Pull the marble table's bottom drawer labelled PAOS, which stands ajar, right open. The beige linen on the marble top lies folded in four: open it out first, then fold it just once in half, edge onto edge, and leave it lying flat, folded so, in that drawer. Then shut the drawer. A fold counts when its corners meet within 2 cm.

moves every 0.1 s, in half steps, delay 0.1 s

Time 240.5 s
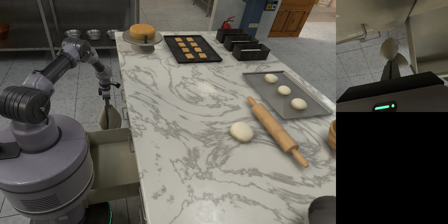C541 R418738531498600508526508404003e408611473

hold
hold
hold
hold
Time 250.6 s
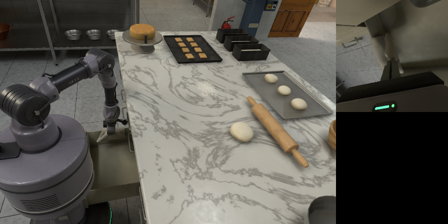C541 R429758492484594530516533407003e436617462

R487430540491506502500
R486430542491508502500
R485434546491508504500
R485440548491508502500
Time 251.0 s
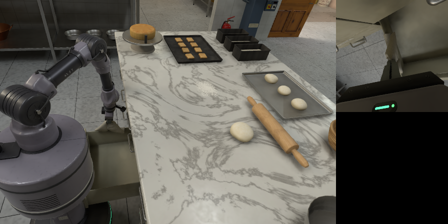C541 R426743501485596525510527404003e428602464

R485454554490510499500
R484468558488510499500
R485486560488512497500
R485498562489512495500
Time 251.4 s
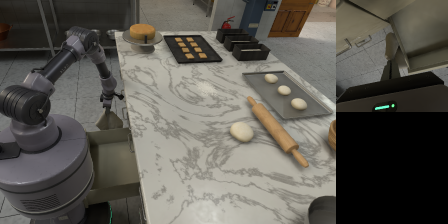C541 R423734513487597518504519402003e420596466

R485504560491512495500
R487506553493512496500
R491506539495508496500
R495504526497504497500
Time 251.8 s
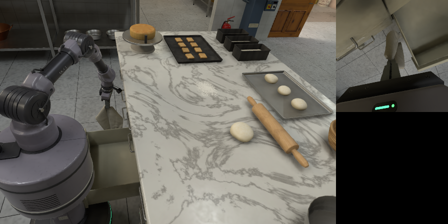C541 R420735525491599512496511401003e413603470

R499502512
R499500504501502498500
hold
hold
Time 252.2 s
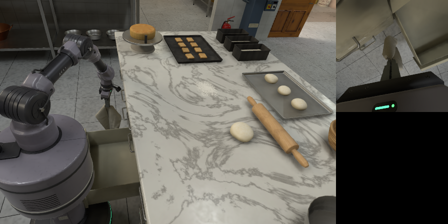C541 R419735528493599511494510401003e412606471

hold
hold
hold
hold
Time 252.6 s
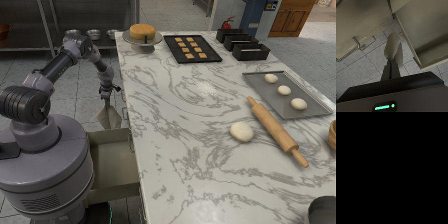C541 R419735528493599511494510401003e411606471

hold
hold
hold
hold
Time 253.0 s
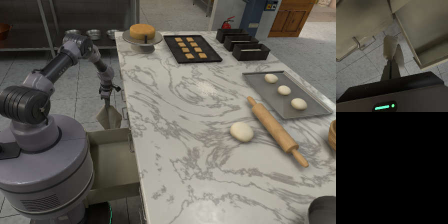C541 R419735528493599511494511401003e411606471

hold
hold
hold
hold
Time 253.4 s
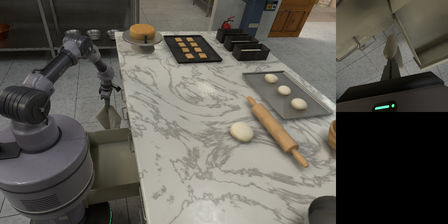C541 R419735528493599511494511401003e411606471

hold
hold
hold
hold
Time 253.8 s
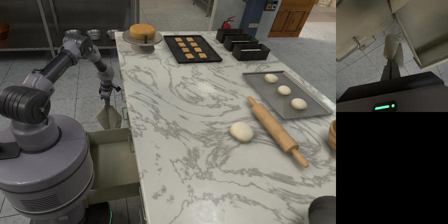C541 R419735528493599511494511401003e411606471

hold
hold
hold
hold
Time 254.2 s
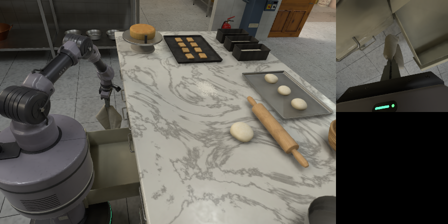C541 R419735528493599511494511401003e411606471

hold
hold
hold
hold
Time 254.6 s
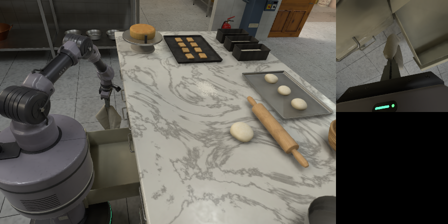C541 R419735528493599511494511401003e411606471

hold
hold
hold
hold
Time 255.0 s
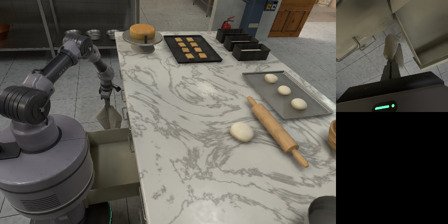C541 R419735528493599511494511401003e411606471

hold
hold
hold
hold
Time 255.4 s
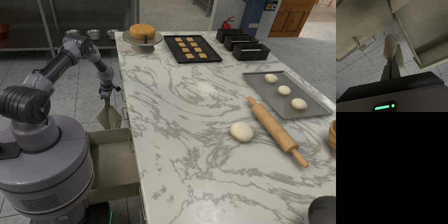C541 R419735528493599511494511401003e411606471

hold
hold
hold
hold
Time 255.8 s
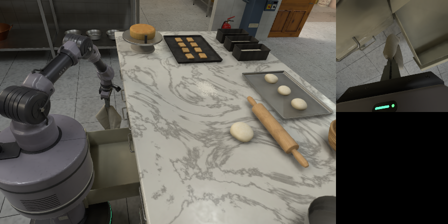C541 R419735528493599511494511401003e411606471

hold
hold
hold
hold
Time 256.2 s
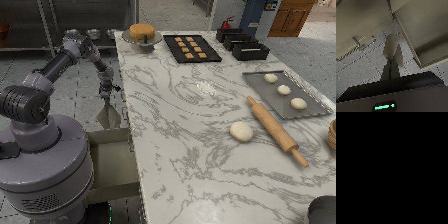C541 R419735528493599511494511401003e411606471

hold
hold
hold
hold
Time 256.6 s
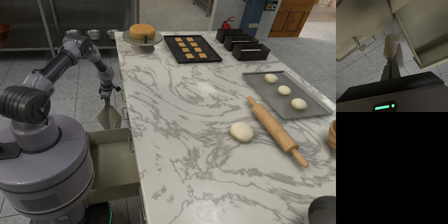C541 R419735528493599511494511401003e411606471

hold
hold
hold
hold
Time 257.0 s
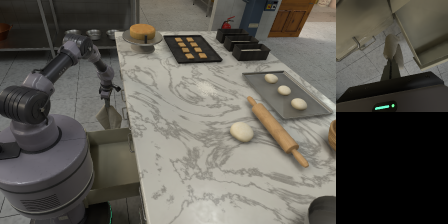C541 R419735528493599511494511401003e411606471

hold
hold
hold
hold
hold
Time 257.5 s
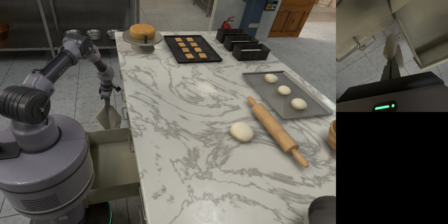C541 R419735528493599511494511401003e411606471

hold
hold
hold
hold
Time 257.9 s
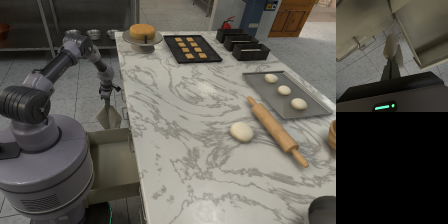C541 R419735528493599511494511401003e411606471

hold
hold
hold
hold
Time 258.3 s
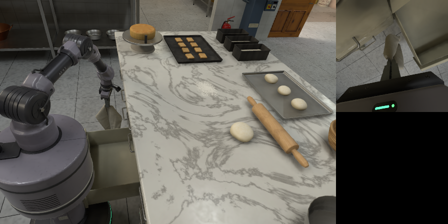C541 R419735528493599511494511401003e411606471

hold
hold
R498508499499502502500
R498520499501504502500
R499536498503506503500
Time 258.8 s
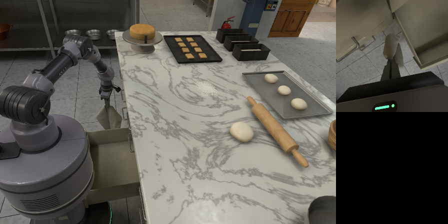C541 R419736528492599511493510401003e412607471

R497550497503508503500
R495560496503510503500
R495562495505512504500
R499560489507512504500
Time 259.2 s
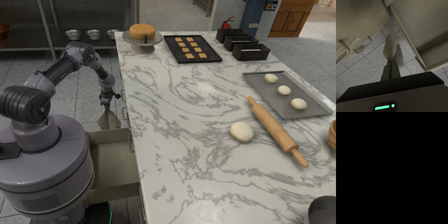C541 R418748527491599513486512402003e412615472

R500558484507510504500
R504548476507506504500
R511536468507502504500
R515526463509502505500
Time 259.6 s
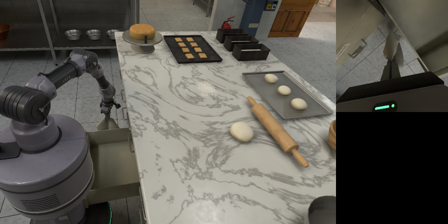C541 R419760522488598518480516403003e415624472

R515518461507502504500
R515510461505500504500
R516504463505500504500
R516502465505500504500
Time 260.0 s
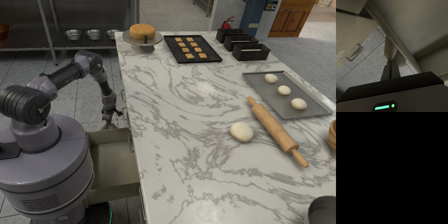C541 R422763514486596523479520404003e420624470

R513502466505500504500
R512502472503500503500
R510502480501500502500
R503500488
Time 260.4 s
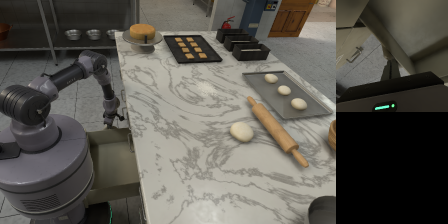C541 R425763508483595526478523405003e426623468

hold
hold
hold
hold
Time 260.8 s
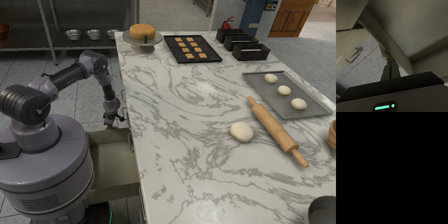C541 R425763507483595526478523405003e427622467

R500500500502500501500
hold
hold
hold
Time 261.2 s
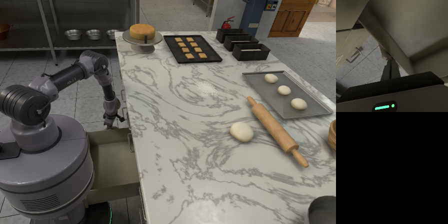C541 R425763507483595527478523405003e427623467

R503500490501496498500
R507502481503492497500
R510502470505488497500
R513502460507484498500
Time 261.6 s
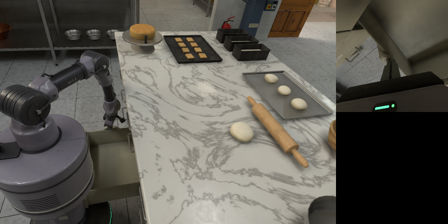C541 R426763505483595528482525405003e428622467

R513502454507482496500
R513504452508482494500
R513504452508482494500
R513504454506482493500
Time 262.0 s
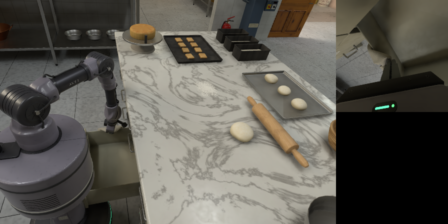C541 R429764494482593532496532405003e434622463

R513504454506484493500
R512504456506486493500
R510504465505488495500
R507502475503490497500
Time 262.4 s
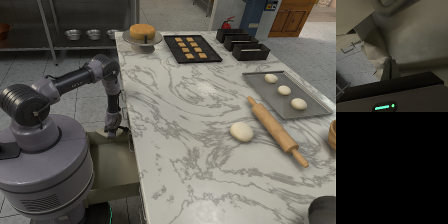C541 R432765485483592535509537407003e441622459

R504502487
hold
hold
hold
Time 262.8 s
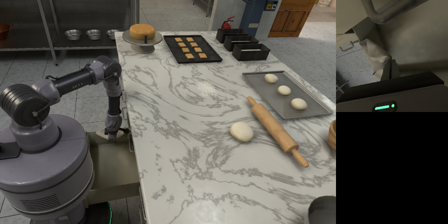C541 R433765482483592535512537408003e444623457

hold
hold
hold
hold
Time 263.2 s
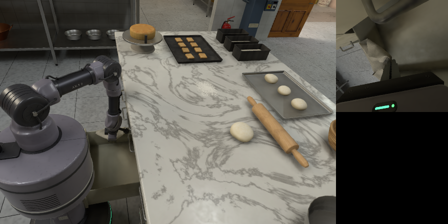C541 R433765482483592535512537408003e443623457

hold
hold
hold
hold
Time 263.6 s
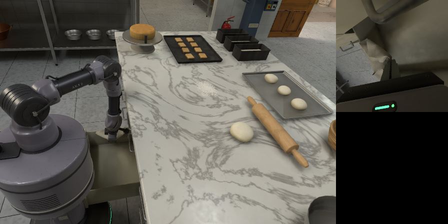C541 R433765482483592535512537408003e443623457

hold
hold
hold
hold
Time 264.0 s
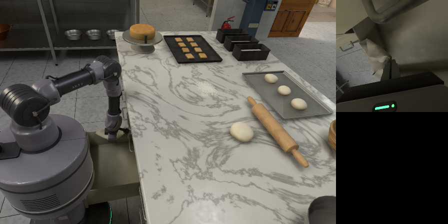C541 R433765482483592535512537408003e443623457

hold
hold
hold
R499502496496498499500
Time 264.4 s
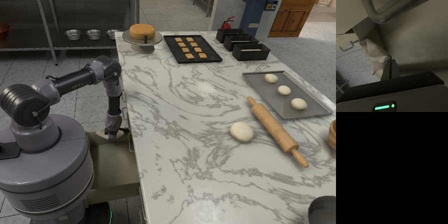C541 R433765482483592535512537408003e443623457

R500504492490496497500
R501504490482496497500
R501506488478496496500
R504506485476494496500
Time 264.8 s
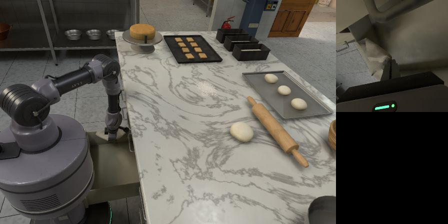C541 R433766481483594528514531406003e442622459

R504506485476494496500
R504506487479496494500
R503504488485496494500
R503504490487496496500
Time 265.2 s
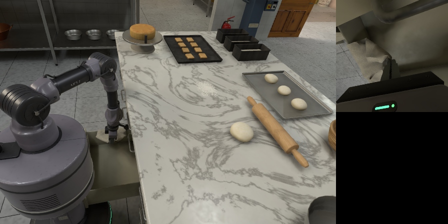C541 R434767478486598511519513403003e438621461

R501504490488498497500
R499504487488498497500
R502504486488496497500
R502506486487496494500
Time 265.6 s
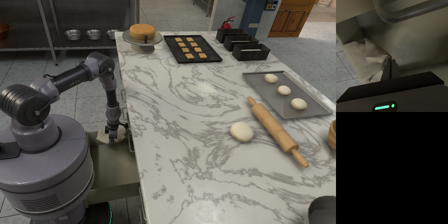C541 R434768476488599502522505402003e435622463

R502506486487498494500
R502510478483496493500
R507514469480494490500
R514520458478496488500
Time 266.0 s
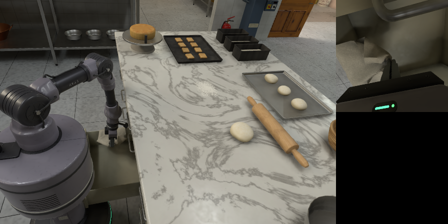C541 R435770472493599491525493403003e433624464

R514526448480498488500
R515528444484498489500
R516530442486498490500
R514532442488498490500
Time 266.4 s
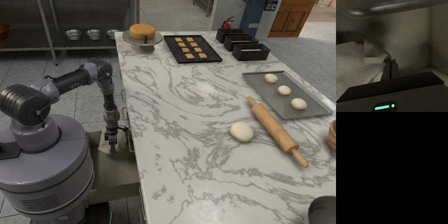C541 R438775462499598480525480405003e432630465

R514532442488498490500
R515530440488498490500
R517530440488500492500
R516530442490500493500
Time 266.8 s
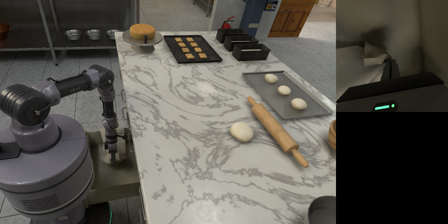C541 R442783448506595470525470408003e434637462

R514528444490500493500
R514528444491500495500
R513528446491500495500
R513526446490500497500
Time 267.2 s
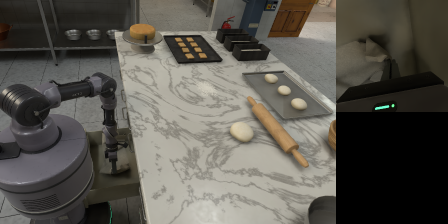C541 R445788437509593465523464410003e437645459

R513526446490498497500
R513522452
R509516459497500497500
R507512469497500497500
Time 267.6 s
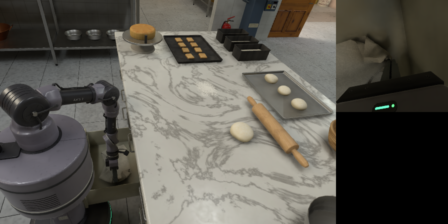C541 R448794425511591460523458412003e440652453

R506508479496500499500
hold
hold
R500500500
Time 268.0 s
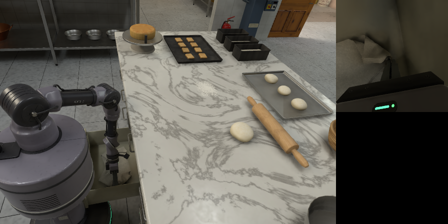C541 R449796421511590458523456413003e442655451

hold
R501500498
R502506494
R503512490
R503514490
R503512490500500500517
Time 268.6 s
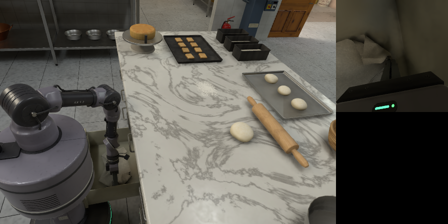C541 R449797420511590458523456413003e442656450

hold
R501502498
hold
hold
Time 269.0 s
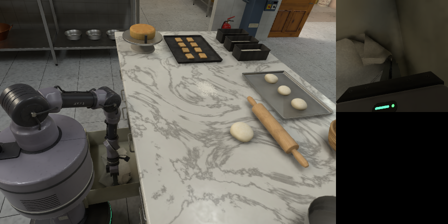C541 R450799418511590458523456413014e443658448

hold
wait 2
R499502502
R498490508
R496474513
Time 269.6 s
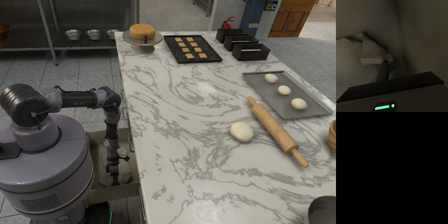C541 R449798418511590458523456413019e443657448

R494454521
R492440529500500500505
R489434532502500501500
R486432536504500501521
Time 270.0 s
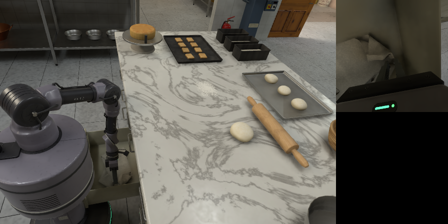C541 R449791422511590458523457413020e442648454

R480426542508500502500
R474420549510500501537
R471416552512500501500
R470416554513500504517
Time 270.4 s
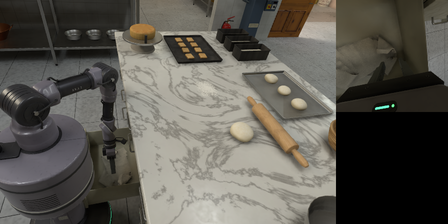C541 R444773433512593464523462410056e438630461

R470416554513500504500
R469418552513500504515
R469418552513500504500
R471418552513500504515
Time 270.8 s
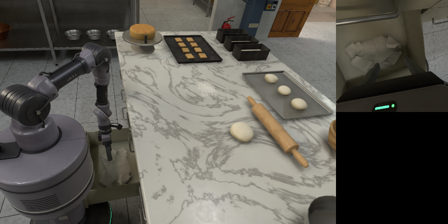C541 R438754445511596474524472407089e431609464

R471418552513502504500
R472424548512500503506
R478444535510500503500
R486466521506500502500
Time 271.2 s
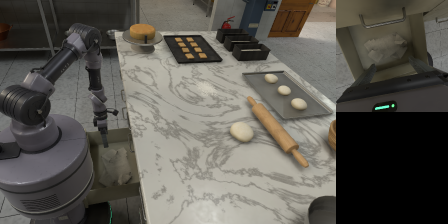C541 R431736457510598484525482405110e422590462

R493484510
hold
hold
hold
